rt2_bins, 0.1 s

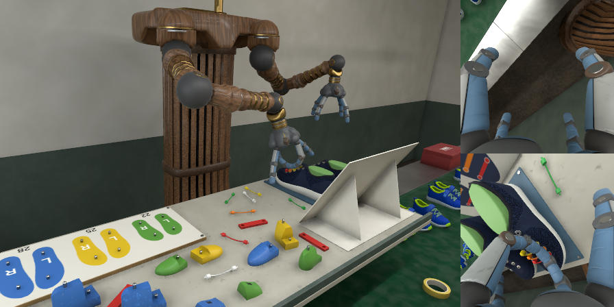R 503 63 95, 29 25 -93, -95 -4 -31, 0, tips 0 -6 161, 135 0 166, 0 9 162, -134 0 167. L 266 605 220, 0 0 -100, 0 -100 0, 195, tips 0 110 179, 110 0 179, 0 -110 179, -110 0 179. Base. Camera 1336 -947 557, -74 60 -31, 62 79 4

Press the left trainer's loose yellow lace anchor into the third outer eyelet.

0 128 128 128 128 128 128 255 128 128 128 128 128 128 128 128 128 127 128 128 128 128 128 128 128 128 0 128 128 128 128 128 128 128 128 128 128 128 128 128 128 128
